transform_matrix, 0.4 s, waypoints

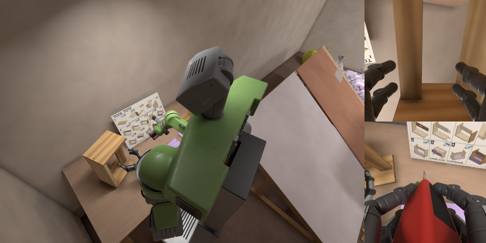R 423 -159 257, 54 5 -84, -3 -100 -8, 21, tips 19 -18 145, 18 19 146, -18 16 145, -18 -16 145. L 491 55 191, 98 17 0, -17 98 0, 85, tips 19 51 147, 18 -50 147, -18 -50 147, -18 50 147. Base. Camera -77 367 1158, 33 -59 -74, -85 -52 3
right matrix: 0.844 -0.026 0.535 0.423 -0.064 -0.997 0.053 -0.159 0.532 -0.079 -0.843 0.257; gripper: 0.021; thumb: 0.019 -0.018 0.145; index: 0.018 0.019 0.146; middle: -0.018 0.016 0.145; ring: -0.018 -0.016 0.145
left matrix: 0.000 -0.174 0.985 0.491 0.001 0.985 0.174 0.055 -1.000 0.001 0.000 0.191; gripper: 0.085; thumb: 0.019 0.051 0.147; index: 0.018 -0.050 0.147; middle: -0.018 -0.050 0.147; ring: -0.018 0.050 0.147
base: 0.000 0.000 0.000

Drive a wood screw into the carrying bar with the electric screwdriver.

right matrix: 0.846 -0.026 0.532 0.429 -0.064 -0.996 0.054 -0.160 0.529 -0.080 -0.845 0.256; gripper: 0.006; thumb: 0.016 0.016 0.125; index: 0.028 -0.031 0.110; middle: -0.011 -0.032 0.106; ring: -0.010 0.032 0.107
left matrix: -0.006 -0.174 0.985 0.497 0.001 0.985 0.174 0.054 -1.000 0.002 -0.006 0.188; thumb: 0.019 0.050 0.147; middle: -0.018 -0.051 0.147; ring: -0.018 0.051 0.147
